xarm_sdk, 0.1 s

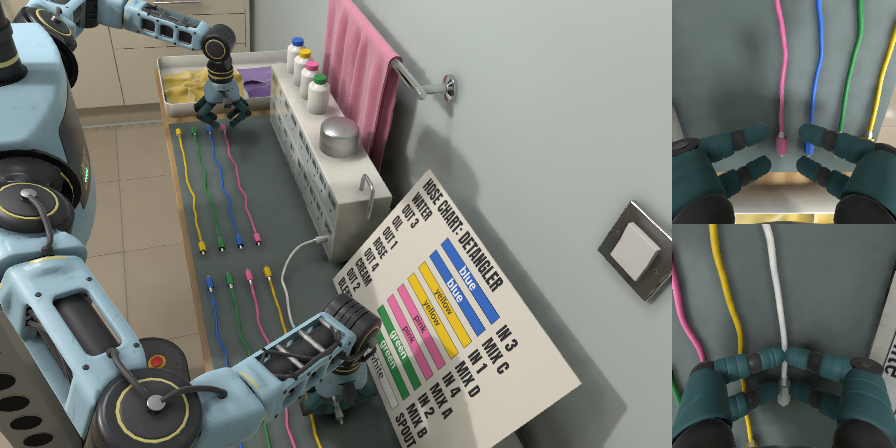R 436 -371 788, 0 0 -100, 100 -2 0, 0, tips 19 -7 109, 19 8 109, -19 12 109, -19 -12 109. L 408 398 825, -1 -2 -100, -100 3 1, 24, tips 19 20 109, 19 -20 109, -19 -20 109, -19 20 109. Base. Camera 224 -723 1590, 31 65 -69, 93 -34 10
right.set_servo_cartesian([436.0, -371.3, 787.5, -179.8, -0.1, 88.9])
right.set_gripper_position(0)
right.move_thumb(18.6, -6.5, 109.4)
right.move_index(18.6, 8.1, 109.4)
right.move_middle(-18.6, 11.8, 108.8)
right.move_ring(-18.6, -12.0, 108.5)
left.set_servo_cartesian([408.2, 398.1, 825.4, 179.7, -0.9, -91.5])
left.set_gripper_position(180)
left.move_thumb(18.6, 19.9, 109.3)
left.move_index(18.6, -19.9, 109.1)
left.move_middle(-18.6, -20.0, 109.2)
left.move_ring(-18.6, 19.9, 109.0)
base.move(0.0, 0.0, 0.0)

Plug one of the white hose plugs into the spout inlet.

right.set_servo_cartesian([436.0, -371.4, 787.5, -179.8, -0.1, 88.9])
right.move_thumb(18.6, -5.5, 107.5)
right.move_index(18.6, 5.1, 106.4)
right.move_middle(-18.6, 8.8, 106.7)
right.move_ring(-18.6, -9.1, 106.5)
left.set_servo_cartesian([409.1, 397.1, 823.1, 179.6, -0.9, -91.5])
left.move_thumb(18.6, 20.4, 109.2)
left.move_index(18.6, -20.2, 109.0)
left.move_middle(-18.6, -20.3, 109.0)
left.move_ring(-18.6, 20.4, 109.2)
base.move(-0.2, -0.2, 0.0)
